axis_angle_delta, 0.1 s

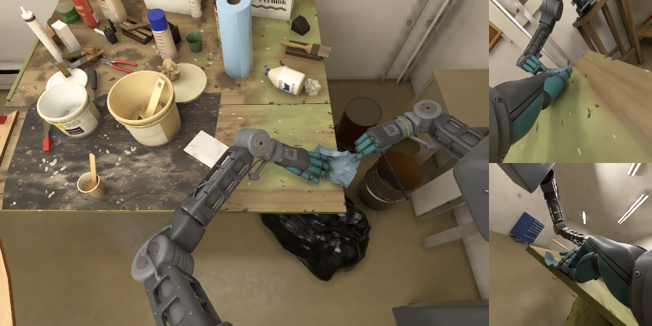R 501 -137 824, -17 66 -73, -20 71 68, 0, tips 8 52 120, 17 56 127, 6 45 63, -10 43 56. L 502 34 780, 7 -19 -98, 21 96 -17, 21, tips 56 -104 74, 31 -135 105, 9 -145 110, -18 -145 98. Base. Camera 145 215 1587, 46 -3 -89, -13 -99 -4

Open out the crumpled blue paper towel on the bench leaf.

right position: 0.0 -0.4 0.1; rotation: -0.49 -0.26 -0.83 0.2; gripper: 0.0; thumb: 1.1 2.7 -1.6; index: 1.0 -4.6 -2.9; middle: 0.0 -0.1 0.0; ring: 0.0 0.0 0.0
left position: -0.2 0.6 -1.0; rotation: 0.97 -0.11 -0.22 2.6; gripper: 0.7; thumb: 0.0 0.0 0.0; index: 0.1 0.1 0.1; middle: 0.0 1.8 1.2; ring: 0.0 0.0 -0.1
base: 0.0 0.0 0.0
